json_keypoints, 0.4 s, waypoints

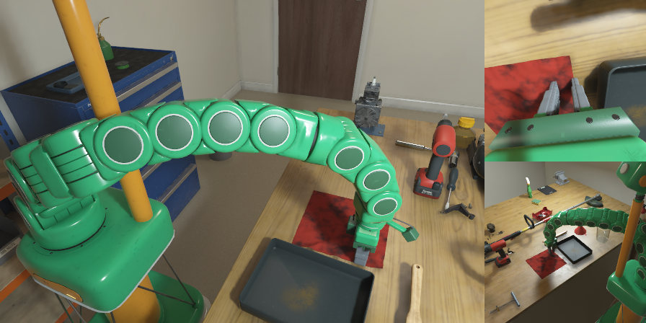R -202 700 776, 0 0 -100, 100 0 0, 26. Camera 376 672 1460, -73 -36 -58, -41 91 -6
{"arm": {"points": [-202.1, 700.1, 895.5, -225.7, 699.6, 775.6, -179.2, 699.7, 775.5]}}

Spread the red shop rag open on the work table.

{"arm": {"points": [-202.0, 700.1, 892.2, -224.0, 699.8, 772.3, -180.5, 699.8, 772.2]}}
